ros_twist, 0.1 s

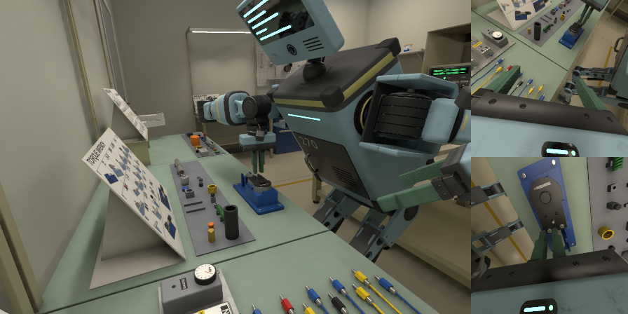R 316 -48 94, 0 -1 -100, 100 -10 0, 11. L 274 406 195, 34 -75 -58, -91 -41 0, 110. Base. Camera 631 651 368, -31 -91 -28, -94 34 -6

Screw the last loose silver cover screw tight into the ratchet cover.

right_twist: {linear: {x: 0.005, y: 0.003, z: 0.001}, angular: {x: 0.00, y: -0.01, z: 1.72}}
right_gripper: {position: 0.011}
left_twist: {linear: {x: 0.000, y: 0.000, z: 0.000}, angular: {x: 0.00, y: 0.00, z: 0.00}}
left_gripper: {position: 0.110}
cmd_vel: {linear: {x: 0.000, y: 0.000}, angular: {z: 0.00}}
